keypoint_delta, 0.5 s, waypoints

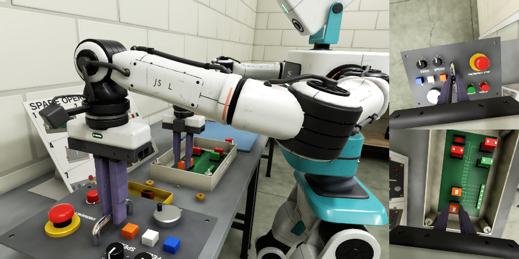R -28 363 787, 0 100 0, 93 0 -38, 27. L -131 280 389, 0 100 0, -92 0 38, 12. Base. Camera 407, 1 30 96, 100 -3 0

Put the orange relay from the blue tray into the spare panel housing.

R501516501524500489475500509 L501497500510500496489500505 B500500500
